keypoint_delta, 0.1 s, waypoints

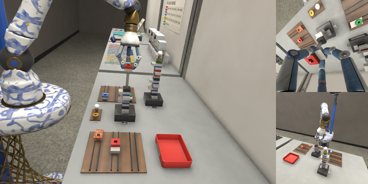R -19 257 805, 1 96 -27, 82 14 55, 27, tips 0 -26 147, 13 6 145, -21 12 147. Base. Camera 513, 4 43 90, 99 -10 0

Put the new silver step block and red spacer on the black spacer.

R500515497512504512487499496t499520492i495494497m517481488 B501500500
